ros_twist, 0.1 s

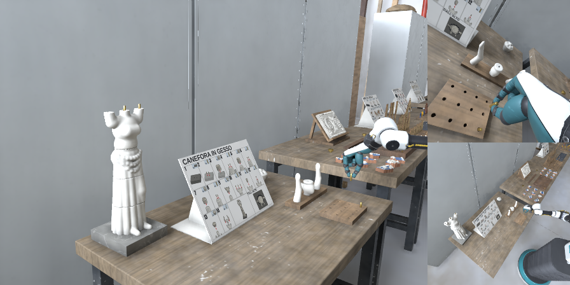R 437 -495 158, 0 0 -100, 89 -46 0, 0, tips 15 37 124, 17 55 125, 6 45 63, -10 42 56, -22 42 51. Base. Camera 506 939 585, 33 -92 -22, -94 -34 1

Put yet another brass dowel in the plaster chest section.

twist: {linear: {x: -0.009, y: 0.059, z: 0.140}, angular: {x: -0.03, y: 0.02, z: -0.15}}
gripper: {position: 0.000}
thumb: {thumb_x: 0.000, thumb_y: 0.000, thumb_z: 0.000}
index: {index_x: 0.000, index_y: 0.000, index_z: 0.000}
middle: {middle_x: 0.000, middle_y: 0.000, middle_z: 0.000}
ring: {ring_x: 0.000, ring_y: 0.000, ring_z: 0.000}
little: {little_x: 0.000, little_y: 0.000, little_z: 0.000}
cmd_vel: {linear: {x: 0.000, y: 0.000}, angular: {z: 0.00}}
